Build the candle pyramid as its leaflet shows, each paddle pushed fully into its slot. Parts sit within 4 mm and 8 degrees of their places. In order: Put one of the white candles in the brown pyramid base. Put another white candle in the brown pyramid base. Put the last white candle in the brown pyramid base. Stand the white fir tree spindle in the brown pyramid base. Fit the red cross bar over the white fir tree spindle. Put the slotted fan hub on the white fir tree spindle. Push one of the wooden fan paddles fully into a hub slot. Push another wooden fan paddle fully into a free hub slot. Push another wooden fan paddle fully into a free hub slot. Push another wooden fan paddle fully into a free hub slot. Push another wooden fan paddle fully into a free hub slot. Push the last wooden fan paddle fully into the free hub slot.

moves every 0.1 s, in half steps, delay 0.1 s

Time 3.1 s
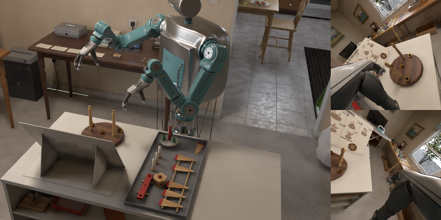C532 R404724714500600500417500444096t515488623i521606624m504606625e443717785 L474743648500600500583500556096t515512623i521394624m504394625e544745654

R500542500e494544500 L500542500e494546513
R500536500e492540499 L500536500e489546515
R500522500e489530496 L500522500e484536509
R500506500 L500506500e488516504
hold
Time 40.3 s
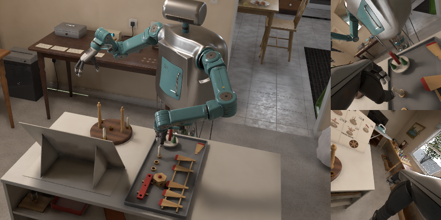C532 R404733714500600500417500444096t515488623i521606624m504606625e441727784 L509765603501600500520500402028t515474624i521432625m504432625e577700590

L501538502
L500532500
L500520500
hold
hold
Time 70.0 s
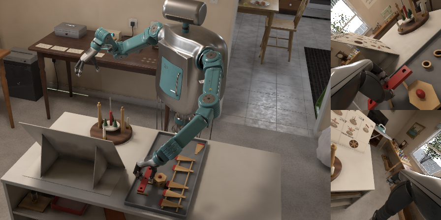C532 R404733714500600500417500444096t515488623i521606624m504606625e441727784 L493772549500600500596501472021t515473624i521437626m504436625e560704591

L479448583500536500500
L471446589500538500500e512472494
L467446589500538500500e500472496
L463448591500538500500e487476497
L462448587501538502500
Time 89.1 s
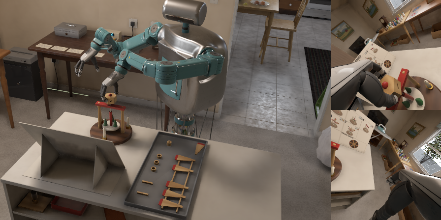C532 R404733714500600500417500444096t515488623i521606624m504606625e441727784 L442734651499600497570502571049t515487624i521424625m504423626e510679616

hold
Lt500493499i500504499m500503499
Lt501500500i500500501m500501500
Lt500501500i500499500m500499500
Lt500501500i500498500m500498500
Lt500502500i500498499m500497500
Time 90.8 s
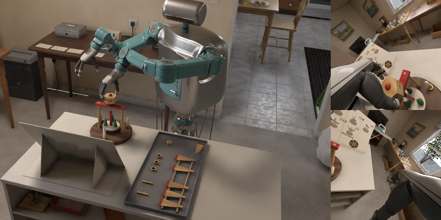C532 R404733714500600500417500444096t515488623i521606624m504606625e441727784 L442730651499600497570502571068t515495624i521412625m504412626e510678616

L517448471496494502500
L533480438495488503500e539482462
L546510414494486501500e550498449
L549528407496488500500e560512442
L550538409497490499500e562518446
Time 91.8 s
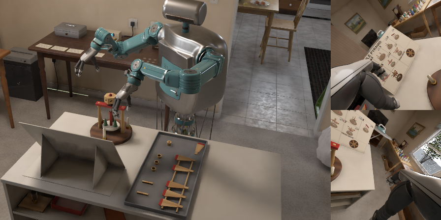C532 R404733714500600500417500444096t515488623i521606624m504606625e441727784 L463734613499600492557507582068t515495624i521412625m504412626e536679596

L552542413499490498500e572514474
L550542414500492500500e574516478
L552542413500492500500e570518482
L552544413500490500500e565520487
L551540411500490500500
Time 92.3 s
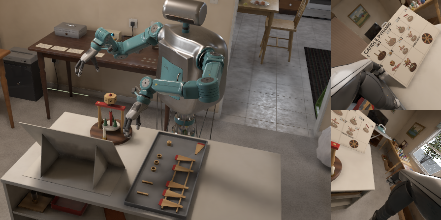C532 R404733714500600500417500444096t515488623i521606624m504606625e441728784 L477745591500600492550507586068t515495624i521412625m504412626e555684590

L552538413500492500500
L555542414500492500500
L554540412500492500500
L554540412502490499500
L554538412503490501500e539506502
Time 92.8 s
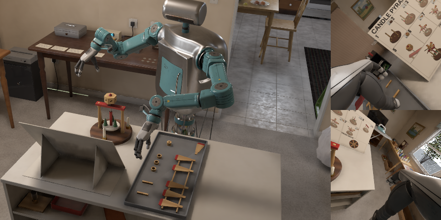C532 R404733714500600500417500444096t515488623i521606624m504606625e441727784 L491756568501600492543506590068t515495624i521412625m504412626e571688588

L554536412503492501500e538504503
L555536411501492502500e529506503
L556536413503492501500
L556534413504492503500
L556532413504492503500
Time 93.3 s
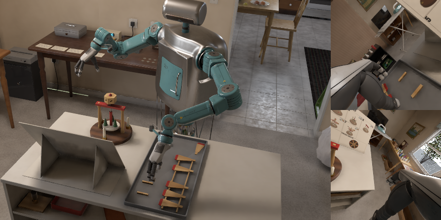C532 R404732714500600500417500444096t515488623i521606624m504606625e441727784 L505765545501600496536504593068t515495624i521412625m504412626e579690589

L558532412504494503500
L552526422502494504500
L540518439502496504500
L526510462
L511506483500498500500
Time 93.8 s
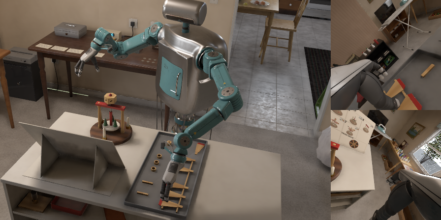C532 R404733714500600500417500444096t515488623i521606624m504606625e441727784 L518772526498600499532501595068t515495624i521412625m504412626e580693589

hold
hold
L500500500
hold
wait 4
L500520500t500493500i500507500m500506499
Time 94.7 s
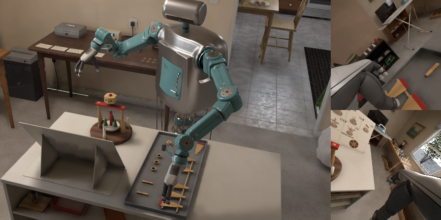C532 R404733714500600500417500444096t515488623i521606624m504606625e441727784 L519772525499600499531501595068t515495624i521412625m504412626e580694589

L500542500501500497500t500487500i500512500m500511499e477508498
L502550499t500493500i500508500m500508500
L499542498t500495500i500502500m500501500
L500534500t500500501i500501500m500501500
L500526500t500497500i500503500m500504500
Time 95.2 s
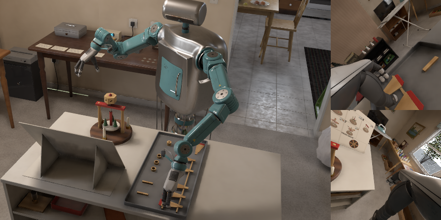C532 R404733714500600500417500444096t515488623i521606624m504606625e441727784 L519781524500600499531501595050t515486624i521421625m504421625e575697589

L500514500t500496500i500504500
Lt500496499m500501500
Lt501491499i500506500m501502500
Lt501487498i500508499m501504499
Li500508499
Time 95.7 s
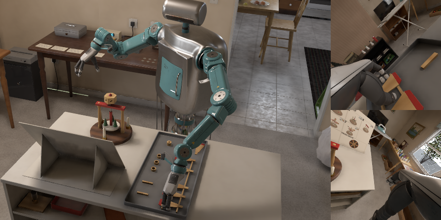C532 R404733715500600500417500444096t515488623i521606624m504606625e441727784 L519784524500600499531501595041t515480624i521426625m504424625e573698589

Lt499504501i500499501m500499501
Lm500503501
hold
Lt500502500i500499500m500505500
Lm500505500
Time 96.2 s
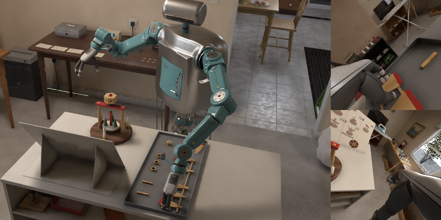C532 R404733714500600500417500444096t515488623i521606624m504606625e441727784 L519785524500600499531501595036t515479624i521428626m505429625e573699589

Lm500505500
Lm500505500
L500496500m500505500
L500492500m500505500
L500480500m500505500
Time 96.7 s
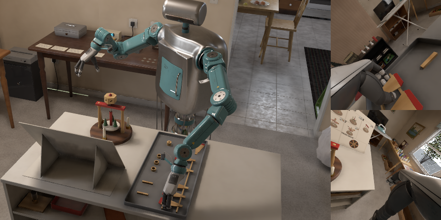C532 R404733714500600500417500444096t515488623i521606624m504606625e441727784 L519784524500600499531501595033t515480624i521427626m505436625e574698589

L500470500m500505500
L500462500t500498500i500503500m499500500
L500462500t500493499i500505499m500500499
L502470499t501490499i500506499m500501499
L500484500t500492499
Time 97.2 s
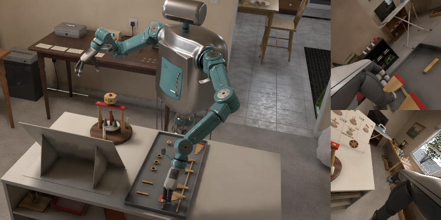C532 R404733714500600500417500444096t515488623i521606624m504606625e441727784 L519777524500600499531501595030t515479624i521430626m504438626e577695589

Li500504499m500506498
Lt499494499i500504499m500507497
hold
Lt499493499m500507498
Lt499492499
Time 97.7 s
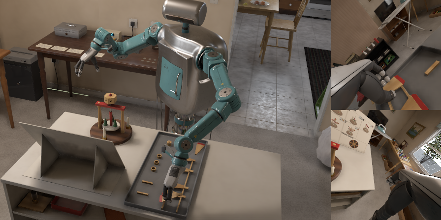C532 R404733714500600500417500444096t515488623i521606624m504606625e441727784 L519775524500600499531501595024t516476624i521436624m504438626e578694589

L500502500501500502500i500502500m501507498
L504506500501504511500t499491498m501508497
L507510501502510521500i500502500m501509497
L509512500502512526500
L509514500501512529500
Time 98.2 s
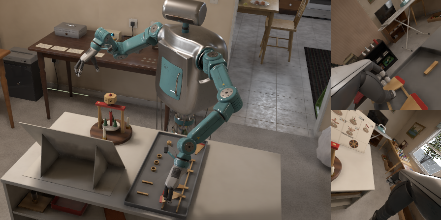C532 R404733714500600500417500444096t515488623i521606624m504606625e441727784 L520776525492600500534502594023t516475624i521437624m504438626e581695590

L507514501501512529500t498491498
L507514501502512526500t498490498m500509496
L506512499503510523500
L505510497501508520500
L506510499500508518500
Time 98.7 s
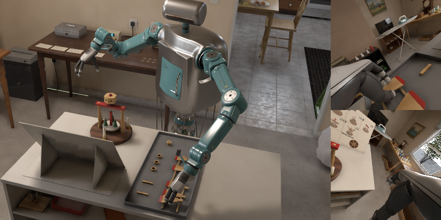C532 R404733714500600500417500444096t515488623i521606624m504606625e441727784 L520779525470595504542510590023t515475624i521438624m503438627e585698591

L504512500498508514500
L504514500499506512500
L500516500
L500516500
hold
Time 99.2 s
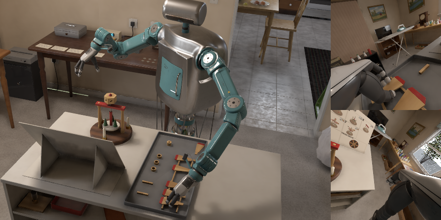C532 R404733714500600500417500444096t515488623i521606624m504606625e441727784 L521782524459591506545515588022t515475624i521438624m503438626e588708594

hold
hold
Lt499493499m501507497
Lt499498500m500503499
Lt500501500i500499500m500499500
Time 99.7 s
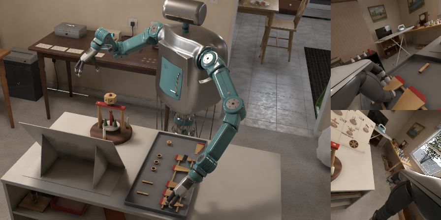C532 R404733714500600500417500444096t515488623i521606624m504606625e441727784 L521783524459591505545515588023t515476625i521437624m503438627e588709594

Lt500501500i500498500m500498500
L500502500t500501500i500497500m500498500
Lt500502500i500497500m500498500
Lt500505499i500494500m500494499
Lt500506500i500492501m500489499
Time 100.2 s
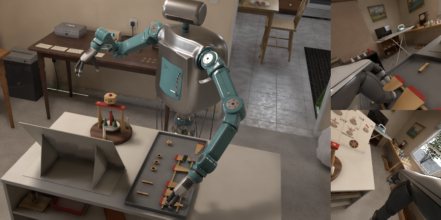C532 R404733714500600500417500444096t515488623i521606624m504606625e441727784 L521784525459591506546515588029t515478625i521434624m503435627e588709594

Lt500502500i500493501m501491499
Lt500499500
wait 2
L500498500
L498486501499498498500
L496476502499498494500
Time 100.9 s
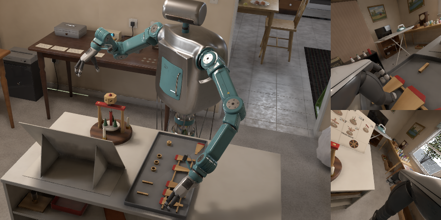C532 R404733714500600500417500444096t515488623i521606624m504606625e441727784 L521784524459591506545515588040t515481624i521426625m504426625e588709594

L496478502501496488500
L496490502501492484500
L496494502499492480500e479456486
L497496504499492480500
L496496505498488474500
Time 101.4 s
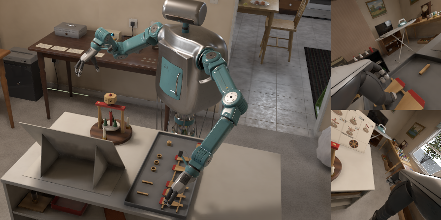C532 R404733714500600500417500444096t515488623i521606624m504606625e441727784 L520780525469595504543511590040t515481624i521426625m504426625e585699591

L492494502499484467500
L491492500496484466500
L494494501497486468500
L495496503498492479500
L498498501499496489500
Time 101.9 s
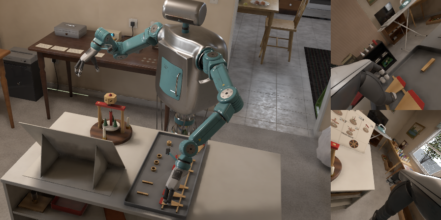C532 R404733714500600500417500444096t515488623i521606624m504606625e440727784 L520779526495600500534502594040t515481624i521426625m504426625e580695589

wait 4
L500500500
hold
hold
L498516501
L498532501
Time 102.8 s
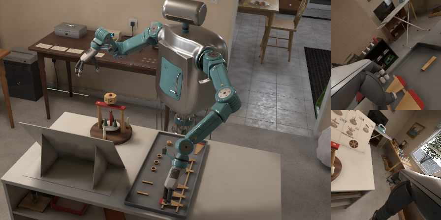C532 R404733714500600500417500444096t515488623i521606624m504606625e440728784 L520778526500600499532501595040t515481624i521426625m504426625e578695589

L498534501
L500524500
L501512502
hold
hold
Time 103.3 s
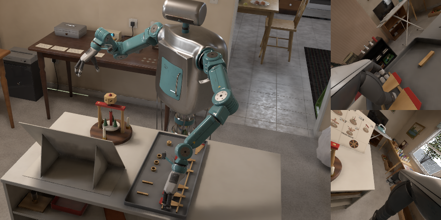C532 R404733714500600500417500444096t515488623i521606624m504606625e440728784 L520785526500600499532501595040t515481624i521426625m504426625e575698589

hold
Lt500494500i500505500m500505500
hold
Li500505500m500505500
Lt500499500i500502500m500505500
Lt500501500i500499500m500505500
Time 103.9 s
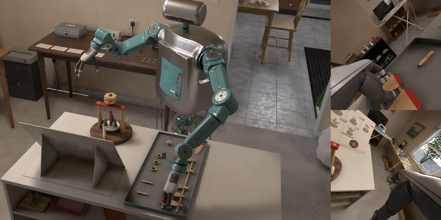C532 R404733714500600500417500444096t515488623i521606624m504606625e441728784 L520785526500600499532501595031t515476624i521430625m504430625e575698589

Lm500505500
L500502500t500499500i500501500m500501500
Lt500494499i500504499m500501499
L500498500t500492499i500505499
L500492500t500495499
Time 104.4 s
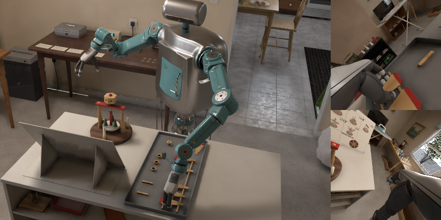C532 R404733714500600500417500444096t515488623i521606624m504606625e441728784 L520785526500600499532501595030t515477625i521430625m504435625e575698589

L500480500t501495499
L500470500t501494498i499504499m500502499
L500464500t501493498i499505499
L500462500t501493499m500503499
L500468500
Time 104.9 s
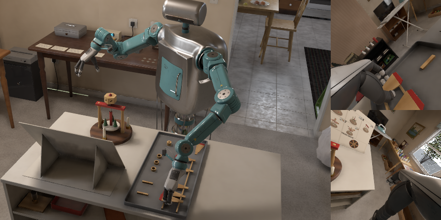C532 R404733714500600500417500444096t515488623i521606624m504606625e441728784 L520779526500600499532501595028t515475624i521431625m504435625e578696589

L500482500t501493499
Lt501492499i500505499
hold
Li500506499
Lt501491498
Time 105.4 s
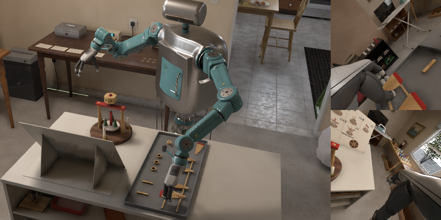C532 R404733714500600500417500444096t515488623i521606624m504606625e441728784 L520775526500600499532501595027t515475624i521431625m504435625e580694589

L500500500
L497498504
L483490520500502500500
L467482542497506499500e504486500
L451472563496512500500t500491498i500507499e504482498
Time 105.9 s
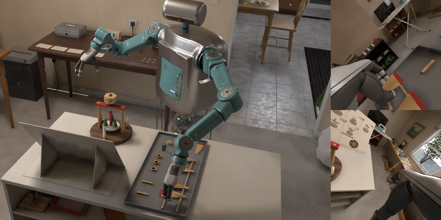C532 R404733714500600500417500444096t515488623i521606624m504606625e440728784 L518774527500600499532501595027t515475624i521431625m504435625e580694589

L444466578496514500500
L442462588496514500500t501490498
L443460590496516500500i500507498
L445458589496518502500
L447458590496518502500
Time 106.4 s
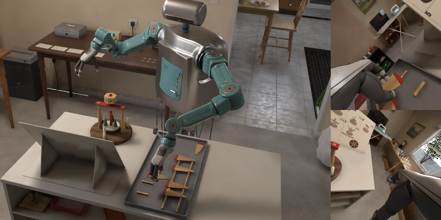C532 R404733714500600500417500444096t515488623i521606624m504606625e440728784 L504765547499600494543505590027t515475624i521432626m504435625e581690589

L451456593495516503500
L452456594496516505500e479488498
L451456593497518504500e476484497
L454458594497518504500e471488497
L456458594496518505500e467488497
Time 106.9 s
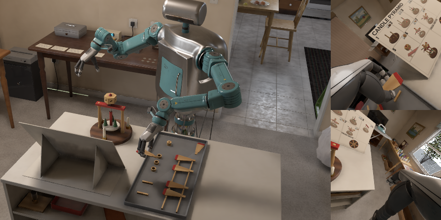C532 R404732714500600500417500444096t515488623i521606624m504606625e441727784 L491754571495599490556511582027t515475624i521432625m504435625e578688589

L458458593496516505500e462490497
L458458593496516505500e450486499
L457460596496518505500
L458460598496518506500
L460460597496518506500
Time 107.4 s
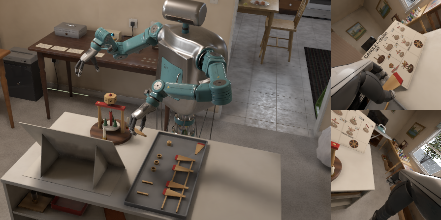C532 R404733714500600500417500444096t515488623i521606624m504606625e440728784 L479743596489599487568517571027t515475624i521432625m504435625e567685588

L460462597496518506500e429482512
L458464598496518506500e428478512
L459464600496518506500e422478520
L461466599496520506500e420484528
L461468599497520508500e423482530
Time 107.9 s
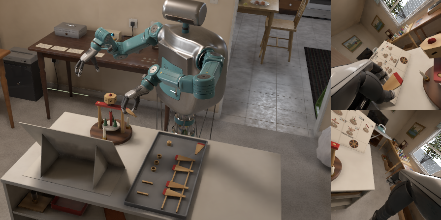C532 R404733714500600500417500444096t515488623i521606624m504606625e440728784 L468733621481597486577524559027t515475624i521432625m504435625e548680591

L461472599497520508500
L457472601496520509500
L458478602496520509500
L457482601497520511500e425490552
L455486600497520511500e428490557
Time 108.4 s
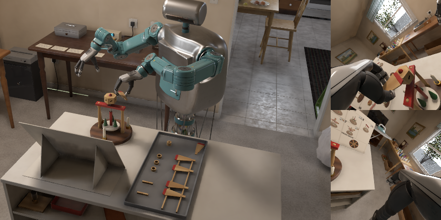C532 R404733714500600500417500444096t515488623i521606624m504606625e441727784 L457725647472595486584531543027t515475624i521432625m504435625e527677601

L452494599495522512500e431500562
L451508597496524513500e440514558
L451528579494526514500e453526549
L453544558494524514500e466534538
L463552528496520513500e485538514
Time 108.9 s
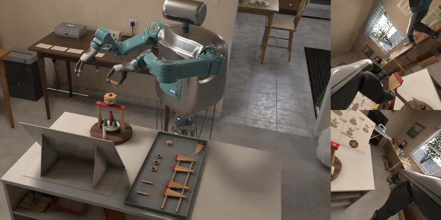C532 R404732715500600500417500444096t515488623i521606624m504606625e441727784 L444725672459591489587542524027t515475624i521432625m504435625e511678616

L476548506497514511500e496534502
L488532495
hold
hold
L499500498
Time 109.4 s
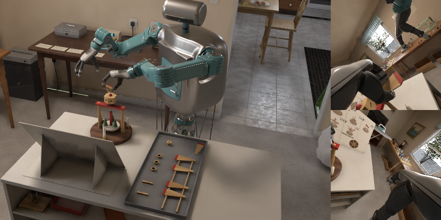C532 R404733714500600500417500444096t515488623i521606624m504606625e440728784 L438735675452587490586549514027t515475624i521432625m504435625e508685618

hold
hold
hold
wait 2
L503502492502498504500
L504506482503494505500
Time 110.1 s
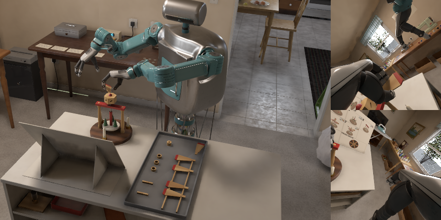C532 R404733714500600500417500444096t515488623i521606624m504606625e440728784 L437735675452587491586549514027t515475624i521432625m504435625e508685618

L504506482
L503502485501498502500
L503500487
L503500487
hold
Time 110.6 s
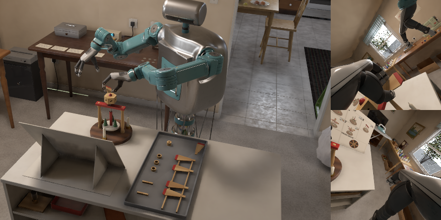C532 R404733714500600500417500444096t515488623i521606624m504606625e441728784 L438735671450586490584551517027t515475624i521432625m504435625e511687615

hold
hold
hold
Lt503490498m500502500
hold
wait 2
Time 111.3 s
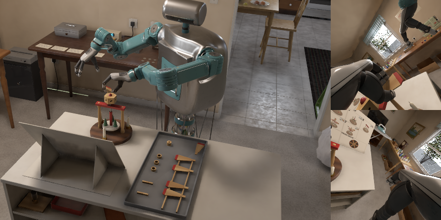C532 R404733714500600500417500444096t515488623i521606624m504606625e440728784 L439735670450586490584551517027t516475624i521432625m504435625e511687614

hold
L502500495
L503500489
L503500485t500490497
L503500485
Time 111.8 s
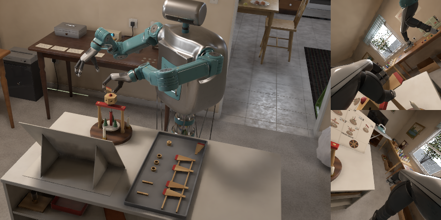C532 R404733714500600500417500444096t515488623i521606624m504606625e440728784 L439735669450586491584551517027t516475624i522432625m504435625e512687613

L503500485
L503500487e506492495
L501500493
L501500497
hold
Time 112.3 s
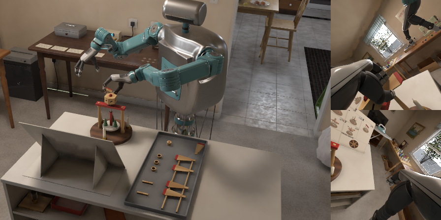C532 R404733715500600500417500444096t515488623i521606624m504606625e441727784 L440735666450586490584551517027t516475624i522432625m504435625e514685611

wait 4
Lt500495499i500504499m500501499
Lt499500500i500501500m500501500
Lt500501500i500499500m500499500
Lt500501500i500498500m500498500
Lt500502500i500497500m500497500
Lt500503500i500497500m500497500
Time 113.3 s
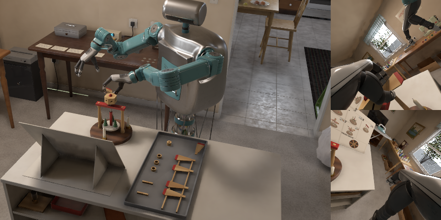C532 R404733714500600500417500444096t515488623i521606624m504606625e441727784 L440735666450586490584551517030t516477624i522430625m504434625e514685611

Lt500507500i500494500m500490500
Lt500505500
hold
Li499499500
hold
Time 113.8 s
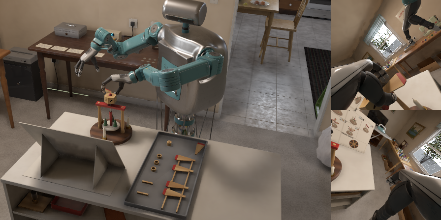C532 R404733714500600500417500444096t515488623i521606624m504606625e441727784 L440735666450586490584551517044t515483624i521424625m504423625e514685611

hold
L505490502
L515470503
L520448499500498500500
L518432491499494498500e510452497
L519440468498486496500e519454488
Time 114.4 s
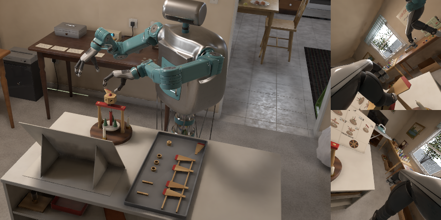C532 R404733714500600500417500444096t515488623i521606624m504606625e441727784 L443728666450586490584551518045t515483624i521424625m504423625e515682610

L529468433497478495500e533470476
L538498408498474492500e548488462
L544518401498476492500e555502458
L544528401498478492500e562508455
L545534403500480491500e568512456
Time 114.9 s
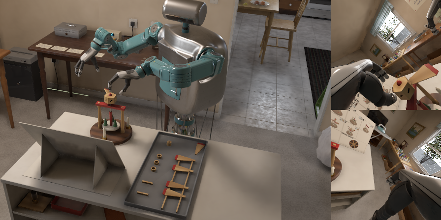C532 R404733714500600500417500444096t515488623i521606624m504606625e441727784 L452724646458588480582547533045t515483624i521424625m504423625e525676603

L543534404502480490500e567514463
L544536406502480490500e567514468
L544540406502480490500e571516468
L544538406503480492500e570518475
L545540405503480492500e570518480
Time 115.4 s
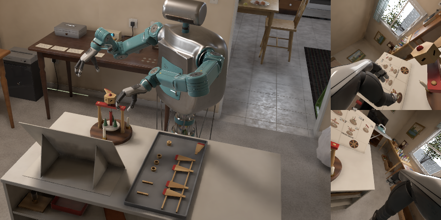C532 R404733714500600500417500444096t515488623i521606624m504606625e441727784 L464734621469592475578540548045t515483624i521424625m504423625e544680593

L546540406503480492500e571512481
L547542408504482491500e570514487
L547540408504480491500e565514491
L550540409507480492500e563510495
L553542410507480492500
